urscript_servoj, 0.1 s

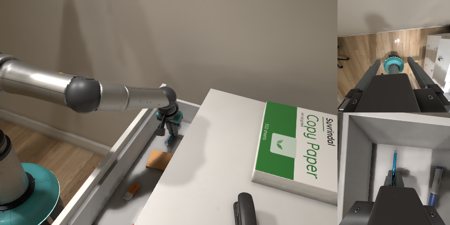R joints 35 93 -65 72 114 -45 -30, 322 -593 24, 34 0 -94, 0 -100 0, 8. L joints 121 -12 -89 24 108 -115 40, 461 -40 397, 0 0 -100, 0 -100 0, 80. Torso joints 84. Camera -414 -883 802, 70 29 -65, 40 -92 1
servoj([0.6098, 1.6296, -1.1371, 1.2621, 1.9919, -0.7792, -0.5273]) # right
rq_move(229) # right
servoj([2.1105, -0.2042, -1.5465, 0.4123, 1.8829, -2.0106, 0.6931]) # left
rq_move(0) # left
set_torso([0.084])

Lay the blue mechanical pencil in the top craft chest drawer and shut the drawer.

servoj([0.6023, 1.6097, -1.1456, 1.2399, 1.9996, -0.7648, -0.5432]) # right
rq_move(236) # right
servoj([2.1105, -0.2036, -1.5464, 0.4134, 1.8831, -2.0106, 0.6938]) # left
